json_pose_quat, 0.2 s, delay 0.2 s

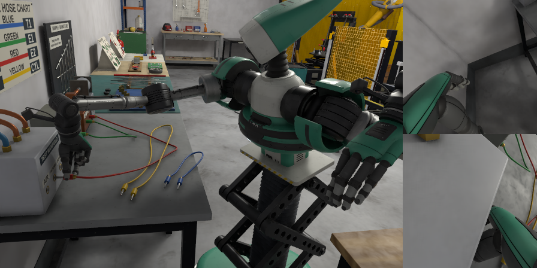R 672 -202 55, 20 35 -92, -44 -80 -40, 11, tips 15 32 124, 24 56 125, 6 58 125, -10 43 56, -22 42 51. L 261 402 232, 0 0 -100, -100 0 0, 96, tips 15 12 123, 21 -106 124, 4 -106 125, -13 -107 122, -28 -104 102. Base. Camera 766 650 520, -51 -78 -38, -85 53 5
{"right": {"position": [0.672, -0.202, 0.055], "rotation": [0.198, -0.947, 0.246, -0.055], "gripper": 0.011, "thumb": [0.015, 0.032, 0.124], "index": [0.024, 0.056, 0.125], "middle": [0.006, 0.058, 0.125], "ring": [-0.010, 0.043, 0.056], "little": [-0.022, 0.042, 0.051]}, "left": {"position": [0.261, 0.402, 0.232], "rotation": [0.000, 0.707, -0.707, 0.000], "gripper": 0.096, "thumb": [0.015, 0.012, 0.123], "index": [0.021, -0.106, 0.124], "middle": [0.004, -0.106, 0.125], "ring": [-0.013, -0.107, 0.122], "little": [-0.028, -0.104, 0.102]}, "base": [0.000, 0.000, 0.000]}

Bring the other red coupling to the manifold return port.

{"right": {"position": [0.678, -0.204, 0.055], "rotation": [0.198, -0.947, 0.247, -0.055], "gripper": 0.000, "thumb": [0.019, 0.053, 0.117], "index": [0.022, 0.048, 0.121], "middle": [0.005, 0.049, 0.121], "little": [-0.021, 0.041, 0.051]}}
